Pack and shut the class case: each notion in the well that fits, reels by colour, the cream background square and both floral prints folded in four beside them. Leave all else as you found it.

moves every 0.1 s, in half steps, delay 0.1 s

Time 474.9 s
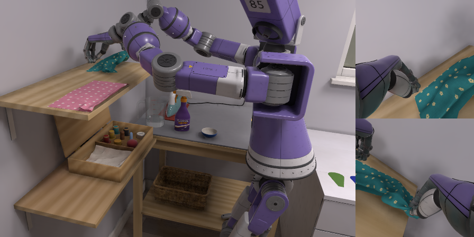C523 R446564579490599502403490523000t512538625i521549625m505552626r487547622e535556596 L422567536466594508591535478000t514452622i521447626m505449624r487449622e497558467

hold
hold
L500500500
hold
L500508500
L501518504
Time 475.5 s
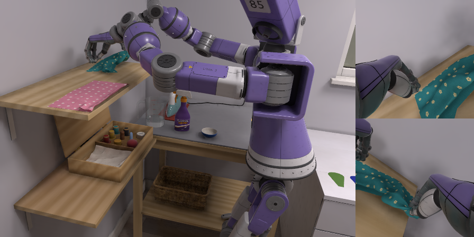C523 R446564579490599502403490523000t512538625i521549625m505552626r487547622e535556596 L422567536467594508591534478000t514452622i521447626m505449624r487449622e496558466

L501528506
L501528506
L501522504
L500510502
hold
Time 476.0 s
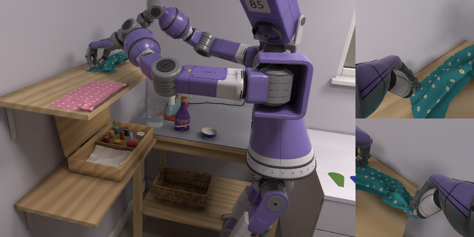C523 R446564580490599502403490523000t512538625i521549625m505552626r487547622e535556596 L422573537467594508591534478000t514452622i521447626m505449624r487449622e496561466

hold
L500504500
L500508500
L500510500
hold
L500504500
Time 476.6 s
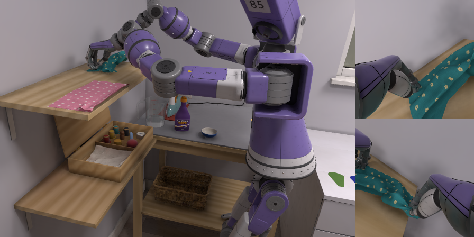C523 R446564580490599502403490523000t512538625i521549625m505552626r487547622e535556596 L423575537467594508591534478000t514452622i521447626m505449624r487449622e496562466

hold
L500504500
hold
Lr500504500
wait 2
L494502501
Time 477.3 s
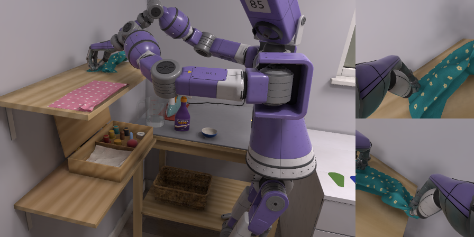C523 R446564579490599502403490523000t512538625i521549625m505552626r487547622e535556596 L423575537467594508591534478000t514452622i521447626m505449624r487452622e496563466

L482502503
L474502504
L472502504
L474504504
L474502504
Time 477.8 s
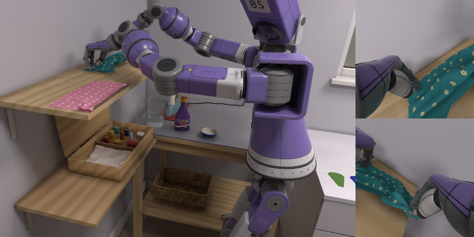C523 R446564580490599502403490523000t512538625i521549625m505552626r487547622e535556596 L418575538467594508592534478000t514452622i521447626m505449624r487453622e497561469

L472502504
L472502504
L480502503
L490502501
hold
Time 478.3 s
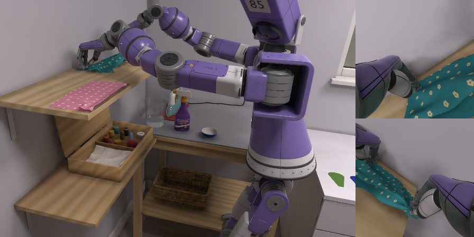C523 R446564580490599502403490523000t512538625i521549625m505552626r487547622e535556596 L412575539467594508592534478000t514452622i521447626m505449624r487453622e499558475

hold
hold
L500492500
L504484497
L514470498
L523466495
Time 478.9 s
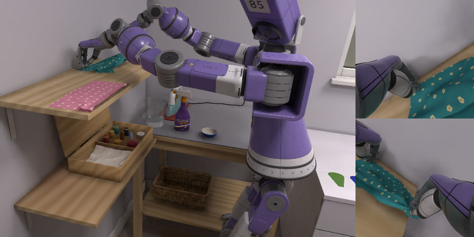C523 R446564580490599502403490523000t512538625i521549625m505552626r487547622e535556596 L412573539467594508591534478000t514452622i521447626m505449624r487453622e499557475

L538466496
L550474497r500496500
L556484496499500496500
L556494496499500492500
L548500499499500490500
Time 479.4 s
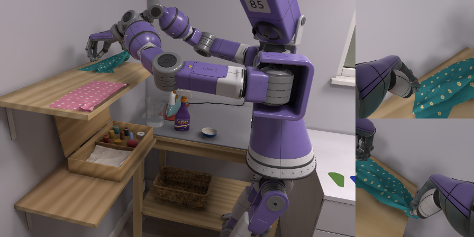C523 R446564579490599502403490523000t512538625i521549625m505552626r487547622e535556596 L424566538468594508592533478000t514452622i521447626m505449624r487450622e497558468

L540502498498500488500
L528502500498500488500
L516500502499500490500
L508498501
hold
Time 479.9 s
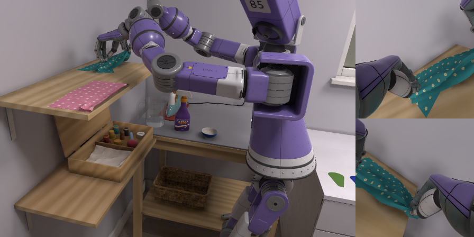C523 R446564580490599502403490523000t512538625i521549625m505552626r487547622e535556596 L433566537476597506594525478000t514452622i521447626m505449624r487449622e496558466

hold
L500502500
hold
hold
hold
L500500502
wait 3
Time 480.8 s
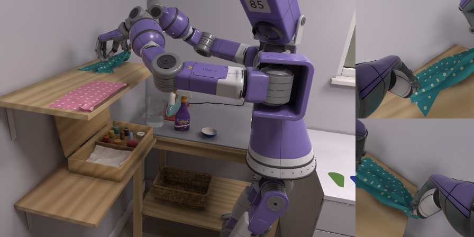C523 R446564580490599502403490523000t512538625i521549625m505552626r487547622e535556596 L433566537476597506594525478000t514452622i521447626m505449624r487449622e497558467

L513506494500500502500
L525512490501500506500e496514470
L525520488501500510500
L519524491501500510500
L513532494501500508500
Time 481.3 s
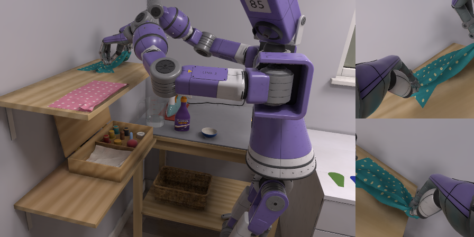C523 R446564579490599502403489523000t512538625i521549625m505552626r487547622e535555596 L437569536471595507593530478000t514452622i521447626m505449624r487449622e496561462

L506532497501500508500
L502522498
hold
L500500500
hold
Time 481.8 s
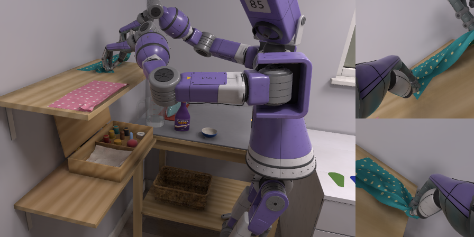C523 R446564579490599502403490523000t512538625i521549625m505552626r487547622e535555596 L438574535467594508591534479000t514452622i521447626m505449624r487449622e496566458

hold
L500506500
L500510500
L500508500
L500504500r500504500
hold
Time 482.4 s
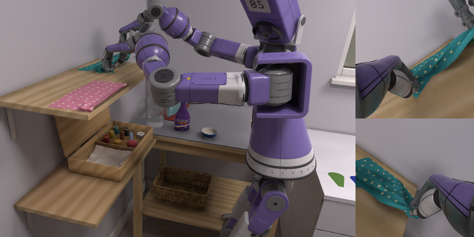C523 R446564579490599502403490523000t512538625i521549625m505552626r487547622e535555596 L438575535467594508591534479000t514452622i521447626m505449624r487449622e496567458

hold
hold
L508504497
L521504489
L532504483
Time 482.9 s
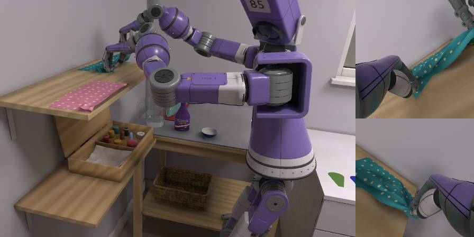C523 R446564580490599502403490523000t512538625i521549625m505552626r487547622e535556596 L439575535466594508591535479000t514452622i521447626m505449624r487453622e496567458

L536502483
L536502485
L534502485
L536502483
L536502483
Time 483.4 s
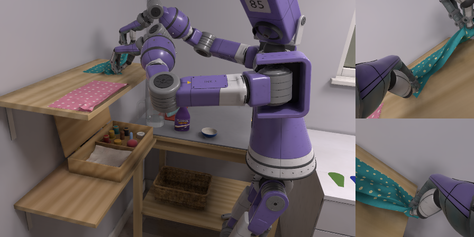C523 R446564580490599502403490523000t512538625i521549625m505552626r487547622e535556596 L448575531466594508591535479000t514452622i521447626m505449624r487453622e496570453

L536502483
L536502483
L534502483
L536502485
L527502488
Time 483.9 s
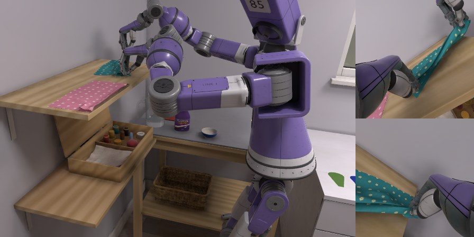C523 R446564580490599502403490523000t512538625i521549625m505552626r487547622e535555596 L457575526466594508591535479000t514452622i521447626m505449624r487453622e496571448

L513502494
hold
hold
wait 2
L500492500
L498484502
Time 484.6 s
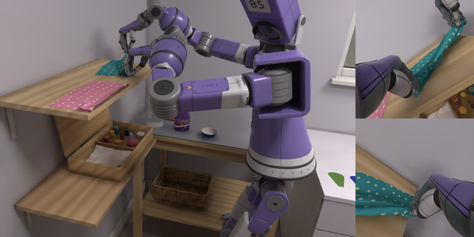C523 R446564580490599502403490523000t512538625i521549625m505552626r487547622e535555596 L461575524467594508591534479000t514452622i521447626m505449624r487453622e496572447

L490472503499500496500
L482466505497500492500
L473466510496500486500
L466474517495500481500r500498500
L459478520495500477500r500496500
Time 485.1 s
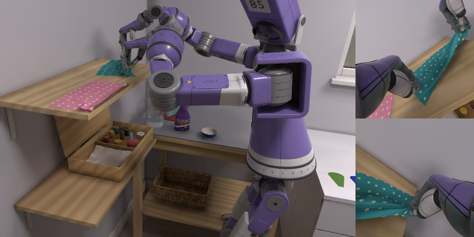C523 R446564579490599502403489523000t512538625i521549625m505552626r487547622e535555596 L458569525472596506593528478000t514452622i521447626m505449624r487453622e496567451

L457478521495502477500
L460482518495502481500e503454532
L468488515498500486500e503452522
L475492510499498492500e504468516
L483494509499500496500
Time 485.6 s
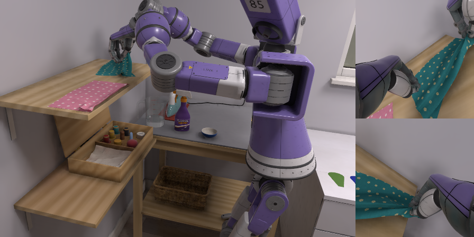C523 R446564580490599502403490523000t512538625i521549625m505552626r487547622e535555596 L448564530492600501597508476000t514452622i521447626m505449624r487449622e496555461

hold
hold
hold
hold
hold
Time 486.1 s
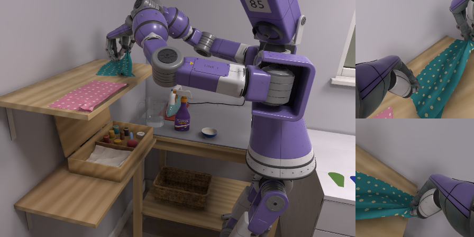C523 R446564579490599502403490523000t512538625i521549625m505552626r487547622e536555596 L446563531494600501597507476000t514452622i521447626m505449624r487449622e496553463

L484510500502500512500
L470520500505498521500
L467530497508498525500
L475534496508500527500
L485542496506500525500
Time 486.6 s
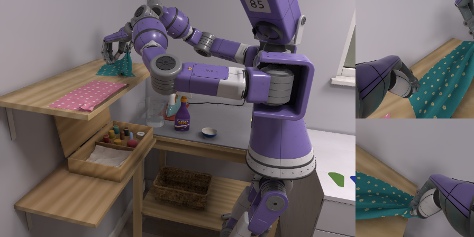C523 R446564580490599502403490523000t512538625i521549625m505552626r487547622e536555596 L440568531479598505595522478000t514452622i521447626m505449624r487449622e496558460

L495542497505500521500
L500528498504500512500
L500510498501500504500
hold
hold
L500502500
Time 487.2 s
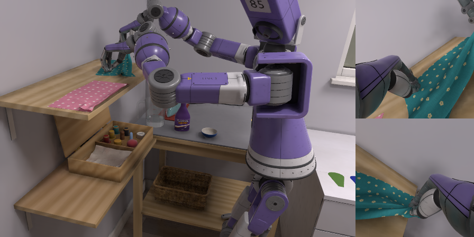C523 R446564580490599502403489523000t512538625i521549625m505552626r487547622e536555596 L438574531466594508591535479000t514452622i521447626m505449624r487449622e496566454

L500506500
L500510500
L500510500
L500506500r500502500
Lr500504500
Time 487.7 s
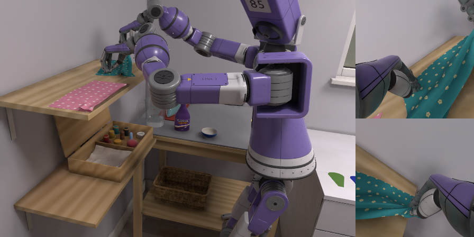C523 R446564579490599502403490523000t512538625i521549625m505552626r487547622e536555596 L438575531466594508591535479000t514452622i521447626m505449624r487449622e496567454

hold
hold
L508506499
L522504499
L534504497
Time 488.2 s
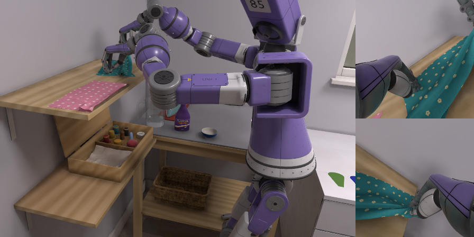C523 R446564580490599502403490523000t512538625i521549625m505552626r487547622e536555596 L439575531466594508591535479000t514451622i521447626m505449624r487453622e496567453

L536504497
L538504496
L538504498
L536502499
L536502499
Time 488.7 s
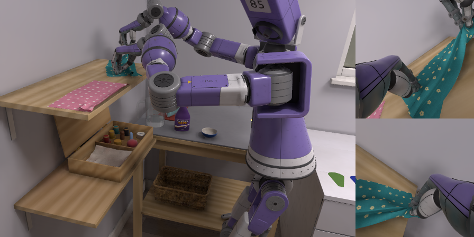C523 R446564579490599502403490523000t512538625i521549625m505552626r487547622e535555596 L449575530466594508591535479000t514451622i521447626m505449624r487453622e496569451

L538504496
L538504496
L536502497
L536502497
L528502498
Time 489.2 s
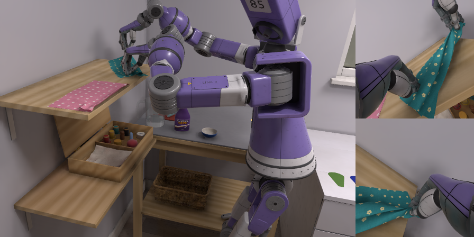C523 R446564579490599502403490523000t512538625i521549625m505552626r487547622e536555596 L459575529466594508591535479000t514451622i521447626m505449624r487453622e496570451

L514502500
hold
hold
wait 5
R508500501
R519502503
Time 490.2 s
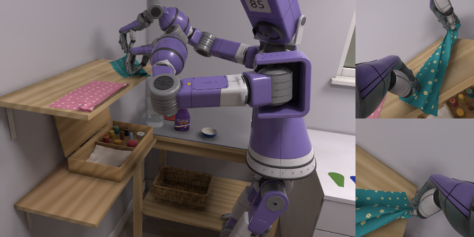C523 R446564579490599502403490523000t512538625i521549625m505552626r487547622e536555596 L461575529466594508591535479000t514451622i521447626m505449624r487453622e496570451

R529504506
R537504505
R547506505
R553506502
R557508502r501495497
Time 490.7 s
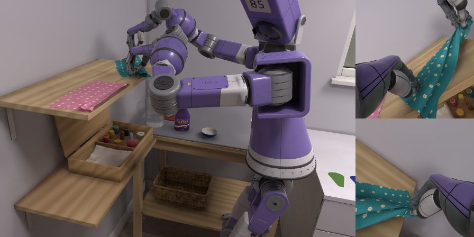C523 R456565580489599503403489523000t512538625i521549625m505552626r487547622e541558602 L462575529466594508591535479000t514451622i521447626m505449624r487453622e496570451

R559506499 L498504500
R558506497
R554510496
R554506494 L498502500
R553506490
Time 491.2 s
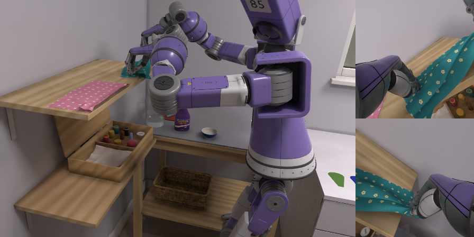C523 R471567580489599503403489523000t512538625i521549625m505552626r488542619e550562610 L462575529466594508591535479000t514451622i521447626m505449624r487453622e496570451

R553504486
R552504484e527496518
R544504485
R533504489
R523502491
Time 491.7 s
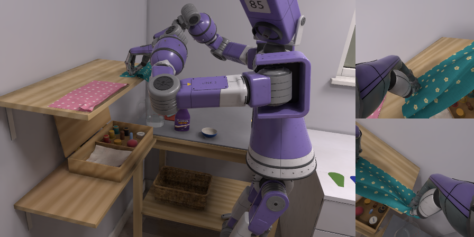C523 R484568576489599503403489523000t512538625i521549625m505552626r488542619e558562615 L462575529466594508591534479000t514451622i521447626m505449624r487453622e496570451

R515504494
R508502497
hold
hold
L500502500
L508502499
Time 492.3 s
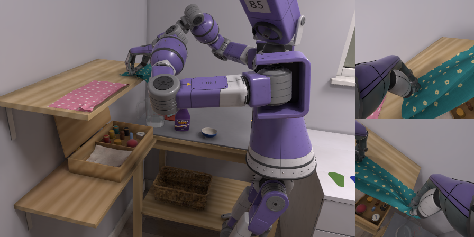C523 R487568575490599502403490523000t512538625i521549625m505552626r488542619e559562615 L461575529466594508591534479000t514451622i521447626m505449624r487453622e496570451

L516502498
L520502497
L520502497
L520502497
L520502497
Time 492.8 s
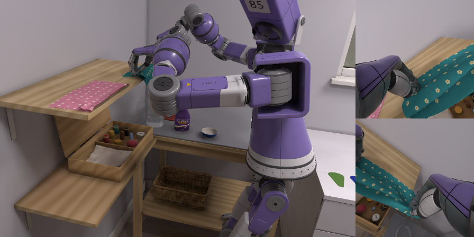C523 R487568575490599502403490523000t512538625i521549625m505552626r488542619e559562615 L465575528466594508591535479000t514451622i521447626m505449624r487453622e496571451

L512502498
L506502499
hold
hold
hold
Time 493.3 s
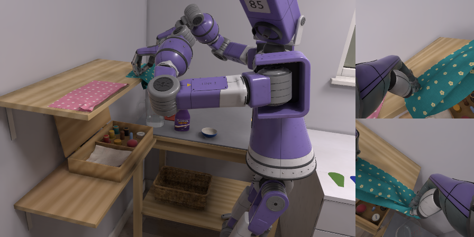C523 R487568575490599502403490523000t512538625i521549625m505552626r488542619e559562615 L468575528466594508591535479000t514451622i521447626m505449624r487453622e496571451

hold
hold
hold
hold
hold
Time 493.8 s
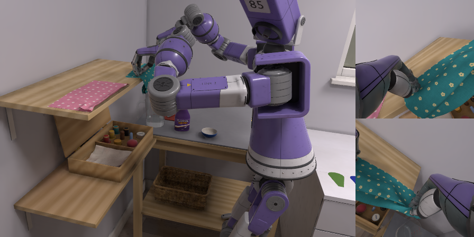C523 R487568575490599502403490523000t512538625i521549625m505552626r488542619e559562615 L468575528466594508591535479000t514451622i521447626m505449624r487453622e496571451

hold
hold
L500504500
hold
hold
hold
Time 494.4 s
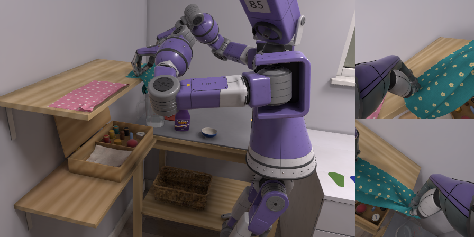C523 R487568575490599502403490523000t512538625i521549625m505552626r488542619e559562615 L468575528466594508591535479000t514451622i521447626m505449624r487453622e496571451

hold
R504494497500496500500
R507486493500494500500 L500502500
R513476490500492500500
R516470485500488500500
R515462480500488500500
R513454476500488500500
